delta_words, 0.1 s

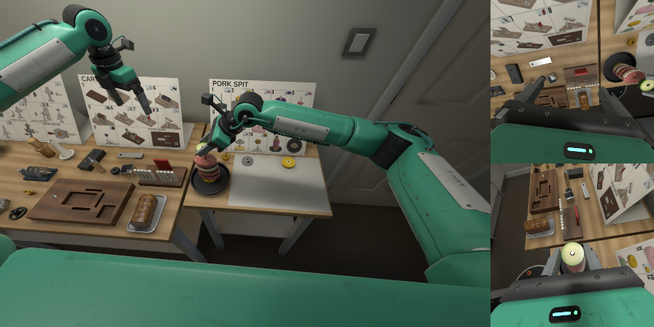R -137 426 404, -71 70 5, 7 0 100, 45. L -357 339 498, 0 100 0, 91 0 -40, 110. Base. Head 5 52. Camera 622, 0 79 62, 100 0 0

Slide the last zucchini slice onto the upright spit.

R down 6 near 1 tipaway 0 close 5 L right 0 B500500500
